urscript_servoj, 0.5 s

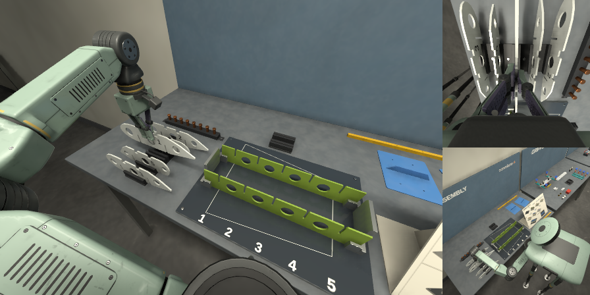R joints -93 108 76 90 71 104 99, 592 364 113, 0 0 -100, 98 -19 0, 4. Torso joints 573. Base. Head 15 43. Camera 236 22 458, 70 19 -69, 26 -97 0
servoj([-1.6172, 1.8903, 1.3211, 1.5644, 1.2419, 1.8116, 1.7365])
rq_move(247)
set_torso([0.573])
set_base([0.000, 0.000, 0.0000])
set_head([0.2646, 0.7560])

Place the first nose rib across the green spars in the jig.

servoj([-1.6182, 1.9582, 1.2665, 1.6316, 1.1504, 1.8280, 1.3707])
rq_move(255)
